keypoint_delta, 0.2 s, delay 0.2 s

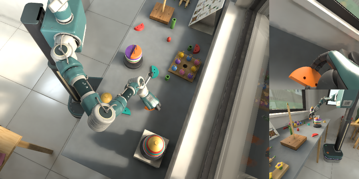R 156 1191 389, 12 99 1, 74 -8 -67, 44, tips 15 16 124, 24 75 126, 6 75 125, -10 43 56, -22 42 51. Base. Camera 2061, 3 93 38, 100 -4 0

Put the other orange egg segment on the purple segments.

R488491521500499487494502530t501518497i499491499m500491498r500500500l500500500 B500500500
